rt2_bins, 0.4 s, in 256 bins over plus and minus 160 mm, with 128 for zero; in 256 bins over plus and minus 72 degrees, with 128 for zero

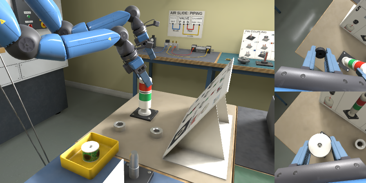R 621 113 1011, 49 16 -86, 31 -95 0, 54. L 675 305 1078, 47 -3 -88, -7 -100 0, 27. Base. Camera 527 -702 1296, 7 92 -38, 100 -7 1

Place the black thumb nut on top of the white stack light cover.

0 128 128 123 128 128 128 39 128 128 128 128 128 128 254 128 128 128
